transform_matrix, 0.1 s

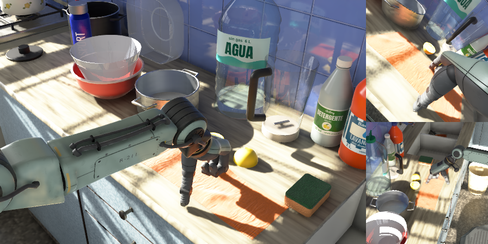R 497 11 18, -3 -1 -100, 97 25 -3, 83, tips 20 -13 147, 20 125 148, 8 53 90, -13 48 80. Camera -19 -455 643, 58 59 -55, 71 -70 0
matrix: -0.247 0.968 -0.032 0.497 0.969 0.247 -0.008 0.011 0.000 -0.033 -0.999 0.018; gripper: 0.083; thumb: 0.020 -0.013 0.147; index: 0.020 0.125 0.148; middle: 0.008 0.053 0.090; ring: -0.013 0.048 0.080

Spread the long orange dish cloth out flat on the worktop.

matrix: -0.248 0.968 -0.037 0.488 0.969 0.248 -0.009 0.010 0.000 -0.039 -0.999 0.017; thumb: 0.019 -0.013 0.148; index: 0.020 0.129 0.146; middle: 0.008 0.052 0.090; ring: -0.013 0.048 0.081
